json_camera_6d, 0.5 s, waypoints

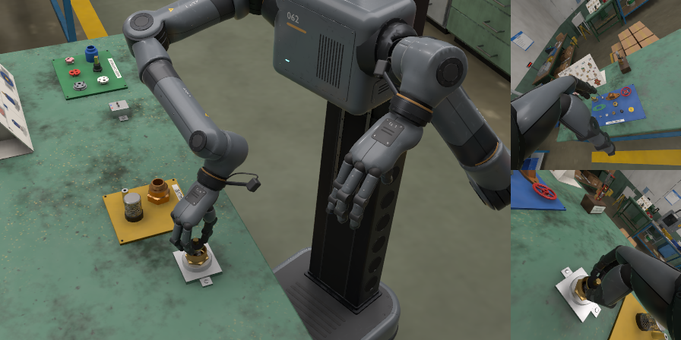R -128 158 1452, -2 78 63, -73 42 -54, 25, tips 18 26 123, 25 68 124, 6 67 124, -14 42 57. L 168 36 1040, -2 78 63, 73 -41 54, 96, tips 17 13 122, 29 -106 123, 6 -107 125, -18 -107 121. Base. Camera 1106, 2 -78 -63
{"right": {"position": [-0.128, 0.158, 1.452], "rotation": [0.684, 0.469, -0.559, -0.730, 0.416, -0.542], "gripper": 0.025, "thumb": [0.018, 0.026, 0.123], "index": [0.025, 0.068, 0.124], "middle": [0.006, 0.067, 0.124], "ring": [-0.014, 0.042, 0.057]}, "left": {"position": [0.168, 0.036, 1.040], "rotation": [-0.680, -0.472, 0.561, 0.733, -0.414, 0.540], "gripper": 0.096, "thumb": [0.017, 0.013, 0.122], "index": [0.029, -0.106, 0.123], "middle": [0.006, -0.107, 0.125], "ring": [-0.018, -0.107, 0.121]}, "base": [0.000, 0.000, 0.000]}

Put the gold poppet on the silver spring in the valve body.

{"right": {"position": [-0.128, 0.158, 1.452], "rotation": [0.649, 0.489, -0.584, -0.761, 0.394, -0.516], "gripper": 0.031, "thumb": [0.017, 0.022, 0.123], "index": [0.025, 0.071, 0.124], "middle": [0.006, 0.071, 0.124], "ring": [-0.013, 0.042, 0.057]}, "left": {"position": [0.168, 0.037, 1.039], "rotation": [-0.680, -0.472, 0.561, 0.733, -0.414, 0.540], "gripper": 0.096, "thumb": [0.017, 0.013, 0.122], "index": [0.029, -0.106, 0.123], "middle": [0.006, -0.107, 0.125], "ring": [-0.018, -0.107, 0.121]}, "base": [0.000, 0.000, -0.001]}
